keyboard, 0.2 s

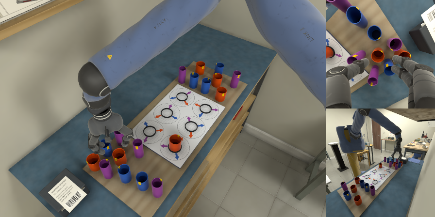R -189 751 469, 1 100 0, -98 1 -22, 61, tips 0 -43 176, 15 41 178, -15 41 178. Camera 887, 0 76 65, 100 0 0

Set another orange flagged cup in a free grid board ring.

> a42 f1 s11 e2
